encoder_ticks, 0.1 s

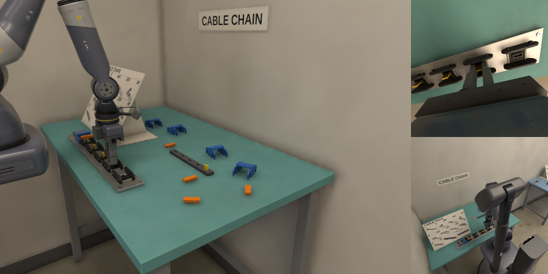R joints 11 44 122 0 14 -10, 342 -52 40, 0 0 -100, -1 -100 0, 15. Torso joints 538. Base. Camera 64 -901 414, 57 75 -33, 80 -60 1
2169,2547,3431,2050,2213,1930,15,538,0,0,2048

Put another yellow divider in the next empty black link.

2170,2556,3433,2052,2205,1927,0,537,0,0,2048
